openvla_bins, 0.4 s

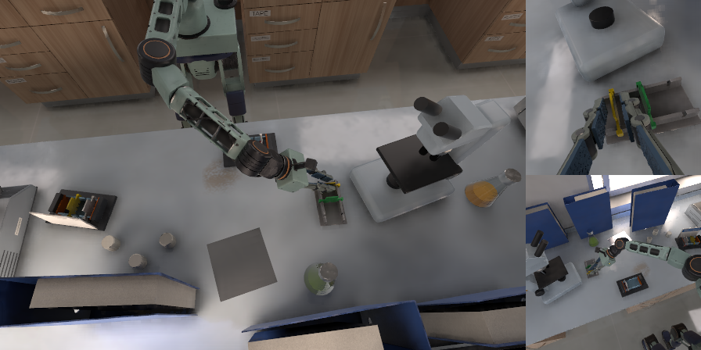R 188 23 851, 76 22 62, 9 89 -44, 22. Base. Camera 831, -1 -44 -90

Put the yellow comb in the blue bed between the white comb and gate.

132 130 132 129 129 127 40 128 128 128
